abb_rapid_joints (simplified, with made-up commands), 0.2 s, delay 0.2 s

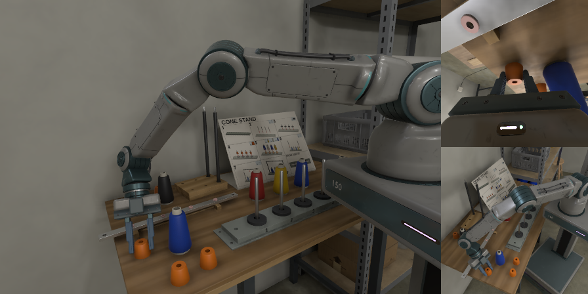R joints 14 75 -21 63 51 71 34, 639 -154 23, -4 51 -86, -100 -6 1, 36. Torso joints 613. Base. Camera 534 410 392, -18 -96 -23, -98 20 -5
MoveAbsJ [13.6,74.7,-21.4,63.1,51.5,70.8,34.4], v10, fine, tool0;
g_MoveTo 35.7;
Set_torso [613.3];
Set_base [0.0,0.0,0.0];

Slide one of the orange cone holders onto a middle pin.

MoveAbsJ [12.9,70.7,-23.5,66.4,51.7,72.8,33.5], v150, fine, tool0;
g_MoveTo 25.8;
Set_base [0.1,0.0,0.0];
